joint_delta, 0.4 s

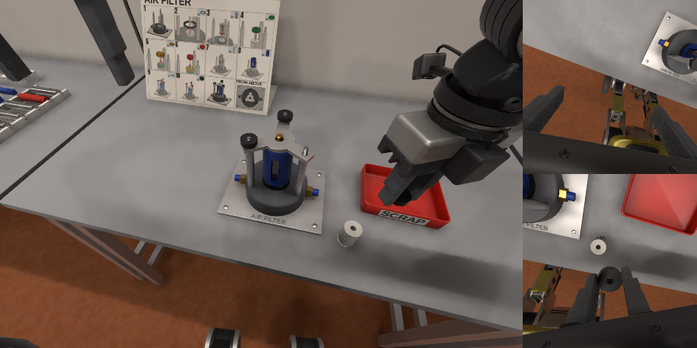R joints 99 53 -82 133 -76 97 -116, 306 -168 173, 0 0 -100, 30 -95 0, 29. L joints -15 134 43 113 -43 90 -134, 331 229 314, 0 0 -100, 0 -100 0, 110. Torso joints 402. Base. Head 5 50. Camera 117 6 420, 64 6 -77, 9 -100 0

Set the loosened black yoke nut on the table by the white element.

R433630459582413459601490 B500500500 E500499
